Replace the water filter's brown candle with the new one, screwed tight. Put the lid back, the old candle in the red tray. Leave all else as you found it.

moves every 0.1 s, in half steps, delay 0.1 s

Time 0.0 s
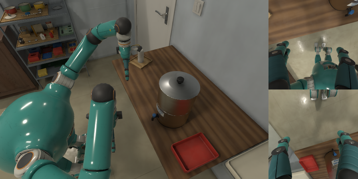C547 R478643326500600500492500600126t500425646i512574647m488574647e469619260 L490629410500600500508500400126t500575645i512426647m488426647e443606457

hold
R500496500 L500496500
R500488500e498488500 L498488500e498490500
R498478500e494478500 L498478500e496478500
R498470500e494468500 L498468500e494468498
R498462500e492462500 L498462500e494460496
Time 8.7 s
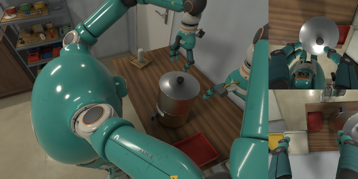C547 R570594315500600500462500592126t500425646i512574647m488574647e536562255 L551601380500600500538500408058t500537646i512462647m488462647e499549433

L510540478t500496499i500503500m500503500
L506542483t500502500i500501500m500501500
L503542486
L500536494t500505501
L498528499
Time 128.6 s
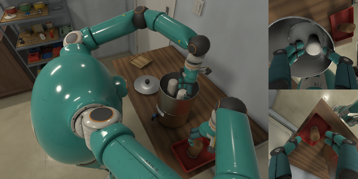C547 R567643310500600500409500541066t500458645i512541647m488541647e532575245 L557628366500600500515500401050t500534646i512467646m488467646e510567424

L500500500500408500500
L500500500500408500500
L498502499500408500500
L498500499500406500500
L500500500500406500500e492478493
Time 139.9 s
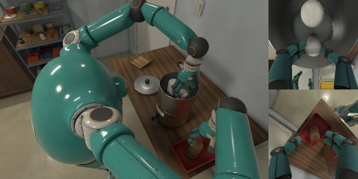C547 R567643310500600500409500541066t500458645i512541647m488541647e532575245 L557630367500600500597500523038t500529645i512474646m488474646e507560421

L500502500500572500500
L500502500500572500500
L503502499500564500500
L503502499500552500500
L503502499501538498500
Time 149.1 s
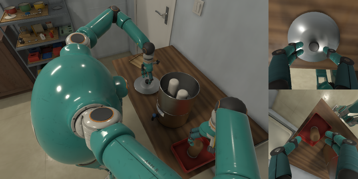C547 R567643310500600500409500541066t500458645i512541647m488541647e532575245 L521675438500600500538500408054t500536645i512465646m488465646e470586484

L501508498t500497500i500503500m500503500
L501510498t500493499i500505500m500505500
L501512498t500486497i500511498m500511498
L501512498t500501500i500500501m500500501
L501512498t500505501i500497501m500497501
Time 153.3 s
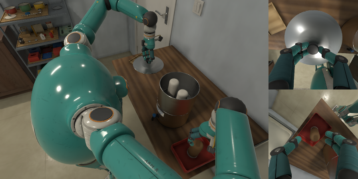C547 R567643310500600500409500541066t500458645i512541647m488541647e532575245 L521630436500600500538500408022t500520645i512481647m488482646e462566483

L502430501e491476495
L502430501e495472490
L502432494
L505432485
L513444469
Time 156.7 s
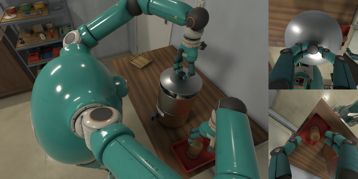C547 R567643310500600500409500541066t500458645i512541647m488541647e532575245 L553609375500600500538500408022t500520645i512481647m488482646e504556431

L498508499503500499500
L501510498
L501512498503500499500
L500514500
L500510500503500499500
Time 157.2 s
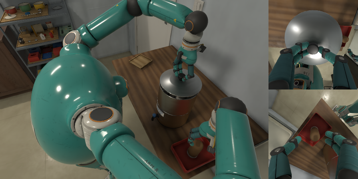C547 R567643310500600500409500541066t500458645i512541647m488541647e532575245 L553612375501600502538501408022t500520645i512481647m488482646e504557431

L500506500
hold
Li500518492
hold
hold
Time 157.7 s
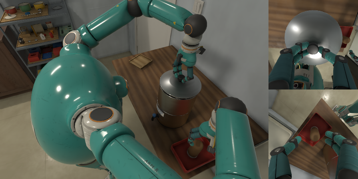C547 R567643310500600500409500541066t500458645i512541647m488541647e532575245 L553614375501600503538502408021t500520645i512481647m488483646e504557431

L497502501
L499504502
L501504503
L502506501
L500506500
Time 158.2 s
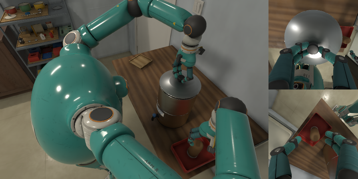C547 R567643310500600500409500541066t500458645i512541647m488541647e532575245 L553614375501600503538502408021t500520645i512481647m488483646e504557431

L498506499
L498506499
L497506501
L497504501
L500502500
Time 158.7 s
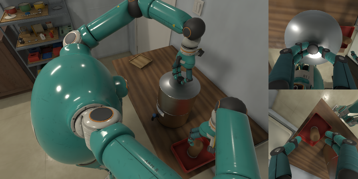C547 R567643310500600500409500541066t500458645i512541647m488541647e532575245 L553617375501600503538502408021t500521645i512481647m488483646e505558432

L500502500
L500502500
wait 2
L500504500t500489496i500509497m500508497
Lt500500501i500501500m500501500
Lt500502500i500499500m500499500
Lt500503500i500498500m500497500
Lt500503499i500496500m500496500
Lt500507500i500491500m500490500
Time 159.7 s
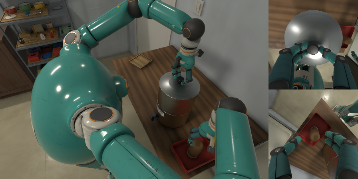C547 R567643310500600500409500541066t500458645i512541647m488541647e532575245 L553617375501600503538502408026t500523645i512479647m488481647e505558432

Lt500516500i500483500m500482500
Li500484500
Li500489500m500489500
hold
hold
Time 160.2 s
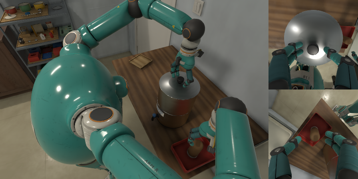C547 R567643310500600500409500541066t500458645i512541647m488541647e532575245 L553617375501600503538502408059t500539645i512462647m488463647e505559432

hold
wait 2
R499496497t500492500i500509500m500508500 L500492500t500508501i500492500m500491500
R499492497t500483500i500517500m500516500 L500482500t500517501i500484500m500483500
R498490495t500476500i500524500m500524500 L502470501t500522500i500477499m500476499
R495488490t500474500i500522501m500526500 L502462501t500527499i500478500m500478500
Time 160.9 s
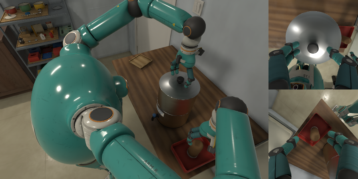C547 R567642310500600500409500541095t500443646i512556647m488555647e531574245 L553614375501600503538502408090t500554646i512447647m488447647e504557431

R492484487t500481499 L498454506t500521499i500482500m500483500
R490482486t500490499i500510499m500509499 L491450514t500512500i500487500m500487500
R491480484t500497500 L482456527t500506499
R493480485 L476466538t500502500
R493480485 L470478547t500501500
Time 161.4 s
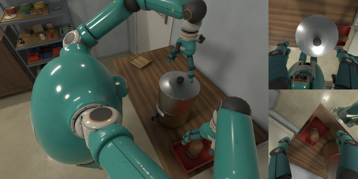C547 R565637306500600500409500541126t500424645i512573647m488573647e527572241 L550602381502600503538502408126t500575645i512426647m488426647e500552435

R490482486i500501500 L467486550e470484549
R491480484 L466490552t500499500
R491478484 L466490552
R493480485 L466492552
R494482487 L467494550
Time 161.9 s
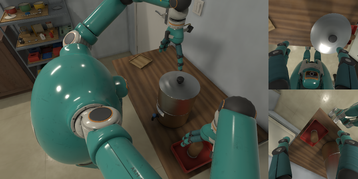C547 R562631301500600500409500541126t500425646i512574647m488574647e522571239 L540599395502600503538502408126t500575645i512426647m488426647e491549450

R494484487 L467494550
R493484485 L467492550
R493482485 L465492549
R493482485 L464492547
R493484485 L469492540
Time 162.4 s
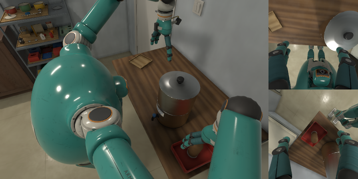C547 R561627298500600500409500541126t500425646i512574647m488574647e518570237 L532597407502600503538502408126t500575645i512426647m488426647e483550460

R494486487 L475494534
R497490490 L483494528e477496515
R498494493 L490496522e484496509
L496496511e494500504
Le498498499
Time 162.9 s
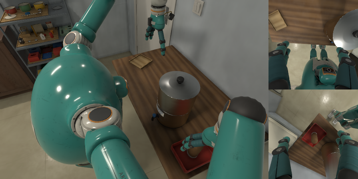C547 R559624295500600500409500541126t500425646i512574647m488574647e515569235 L527595415502600503538502408126t500575645i512426647m488426647e475549467

hold
hold
hold
hold
hold
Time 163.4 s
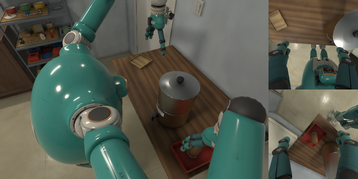C547 R559624295500600500409500541126t500425646i512574647m488574647e515569235 L527595415501600503538502408126t500575645i512426647m488426647e475549467

hold
hold
hold
hold
hold
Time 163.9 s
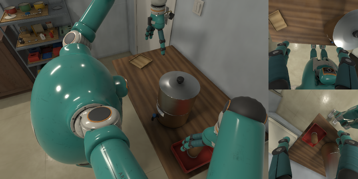C547 R559624295500600500409500541126t500425646i512574647m488574647e515569235 L527595415501600503538502408126t500575645i512426647m488426647e475549467

hold
hold
hold
hold
hold
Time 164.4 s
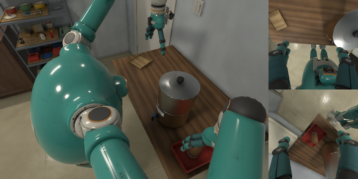C547 R559624295500600500409500541126t500425646i512574647m488574647e515569235 L527595415501600503538502408126t500575645i512426647m488426647e475549467

done
